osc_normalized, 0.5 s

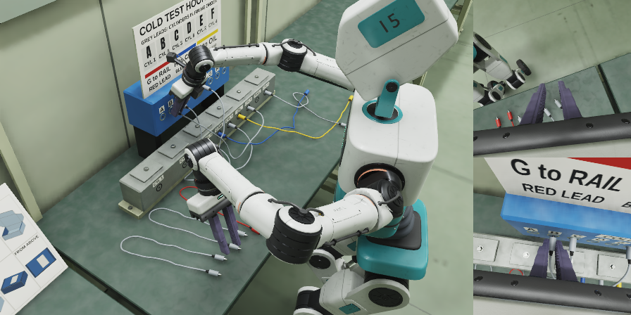R 690 -102 224, 41 -14 -90, -30 -95 1, 13. L 370 347 201, -32 19 -93, 50 87 0, 27. Base. Camera 185 976 1103, 19 -71 -68, -96 -28 1

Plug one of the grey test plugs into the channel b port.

[0.045, -0.015, -0.009, 0.000, 0.000, 0.000, 0.99, 0.000, 0.000, 0.000, 0.000, 0.000, 0.000, 0.57, 0.000, 0.000, 0.000]
